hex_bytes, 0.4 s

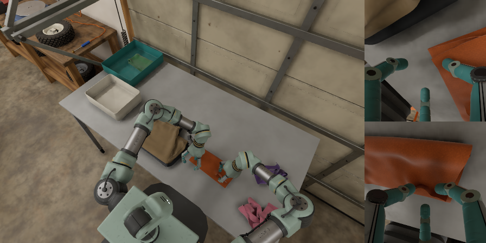R 218 1097 386, -30 95 3, 38 15 -91, 39, tips 0 -27 147, 24 13 147, -24 14 147. L 51 1103 463, -20 94 -28, 56 34 76, 65, tips 0 40 147, 35 -20 147, -35 -21 147. Base. Camera 1959, 0 83 56, 100 0 0

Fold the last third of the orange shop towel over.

7AF88C864800800800B948008008008008008008008008008017FE7F88008008008AB800800800800800800800800800800800800
